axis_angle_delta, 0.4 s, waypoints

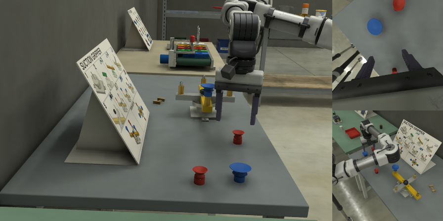R 516 343 135, 0 0 -100, 100 9 0, 74. Base. Camera 352 1271 452, 34 -89 -31, -93 -36 3

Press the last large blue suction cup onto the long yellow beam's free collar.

position: -3.4 6.3 -3.2; rotation: 0.98 0.09 0.18 0.3
base: 0.0 0.0 0.0
